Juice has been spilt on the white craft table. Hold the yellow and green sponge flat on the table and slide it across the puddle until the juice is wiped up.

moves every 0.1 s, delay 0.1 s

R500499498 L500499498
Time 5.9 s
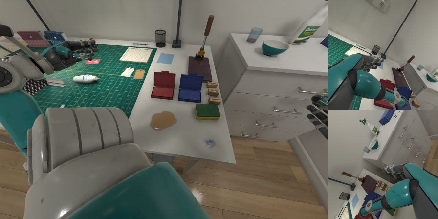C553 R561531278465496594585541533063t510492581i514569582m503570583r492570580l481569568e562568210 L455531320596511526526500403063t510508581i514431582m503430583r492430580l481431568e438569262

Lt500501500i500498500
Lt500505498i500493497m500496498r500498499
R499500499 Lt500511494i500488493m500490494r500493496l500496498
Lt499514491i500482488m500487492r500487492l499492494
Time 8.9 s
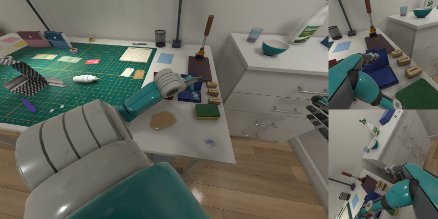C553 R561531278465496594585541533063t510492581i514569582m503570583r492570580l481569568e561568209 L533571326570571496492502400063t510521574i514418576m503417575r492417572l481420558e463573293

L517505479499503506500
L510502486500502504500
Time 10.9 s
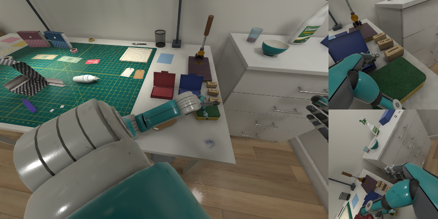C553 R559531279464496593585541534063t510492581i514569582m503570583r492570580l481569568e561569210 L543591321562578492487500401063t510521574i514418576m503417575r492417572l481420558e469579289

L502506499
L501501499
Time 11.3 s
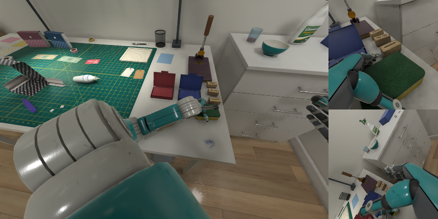C553 R559531279464496593585541534063t510492581i514569582m503570583r492570580l481569568e561569210 L544595320562578492487500401063t510521574i514418576m503417575r492417572l481420558e470579287

L499499499
hold
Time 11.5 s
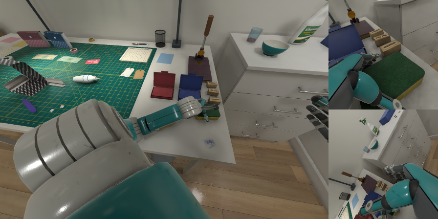C553 R559531279464496593585541534063t510492581i514569582m503570583r492570580l481569568e561569210 L544595320562578492487500401063t510521574i514418576m503417575r492417572l481420558e470579287

Lt500494504i500516507m500512507r500511507l501510509
Lt500489507l501511509
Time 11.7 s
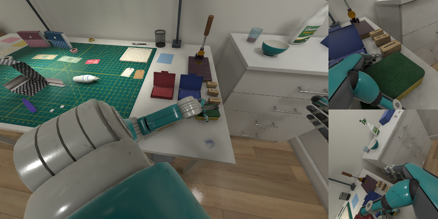C553 R559531279464496593585541534063t510492581i514569582m503570583r492570580l481569568e561569210 L544595320562578492487500401063t510521574i514418576m503417575r492417572l481420558e470579287

Li500514505m500513506r500511507l501510508
Lt500492504m500512503r500512503l500511506
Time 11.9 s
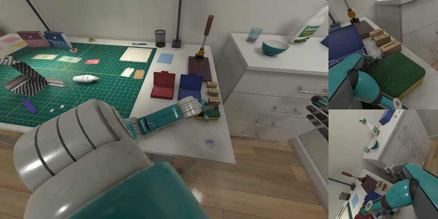C553 R559531279464496593585541534063t510492581i514569582m503570583r492570580l481569568e561569210 L544595320562578492487500401063t510516577i514431582m503425580r492424577l481427565e470579287

Lt500490503i500502499m500511501r500512501
Li500501499m500506500r500506500l500502501
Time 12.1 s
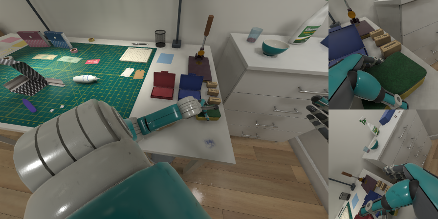C553 R561531278465496594585541533063t510492581i514569582m503570583r492570580l481569568e561568210 L545594320562578492487500401063t510512580i514435584m503432582r492430580l482432568e471579287

Lt500494502i500502499m500504500r500504500l500502501
Lt500493501i500502500m500501500r500503500l500502501
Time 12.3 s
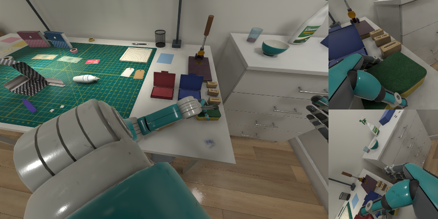C553 R561531278465496594585541533063t510492581i514569582m503570583r492570580l481569568e561568210 L545594320562578492487500401061t510507581i514436583m503437583r492437580l481437570e471579287

Lt500493502i500505501m500505500r500507500l500508502
L496495500500502500500t500487503i500508501m500506500
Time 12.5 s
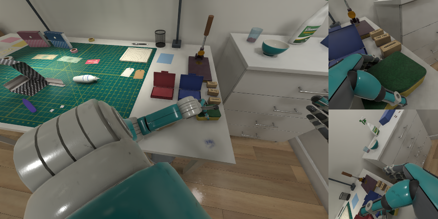C553 R559531279464496593585541534063t510492581i514569582m503570583r492570580l481569568e561569210 L544595320562578492487500401060t510506582i514436583m503437583r492438580l481437570e470579287

L489486502500504499500m500506500
L476484505500508499500
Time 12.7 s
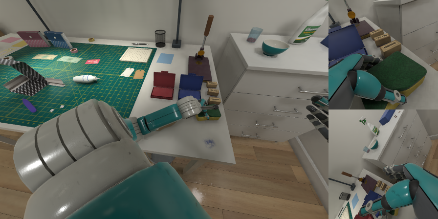C553 R559531279464496593585541534063t510492581i514569582m503570583r492570580l481569568e561569210 L543594321562578491486500401056t511505582i514439583m503439583r492441580l481442572e469579288

L460490508500513500500r500503500
L450497511500516500500
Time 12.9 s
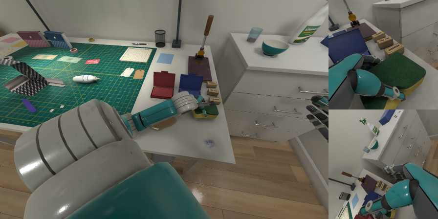C553 R559531279464496593585541534063t510492581i514569582m503570583r492570580l481569568e561569210 L539591322562577488481500402051t511501583i514441583m503441583r492442580l481443572e464576290

L446503511500517500500t499492501
L452505510500515500500
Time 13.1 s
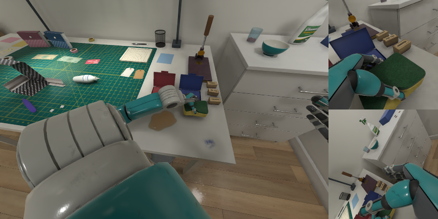C553 R559531279464496593585541534063t510492581i514569582m503570583r492570580l481569568e561569210 L528590324560578481470500405050t511501583i514441583m503441583r491442580l481443572e452569293

L463504507500511500500
L477503504500507500500e488470508
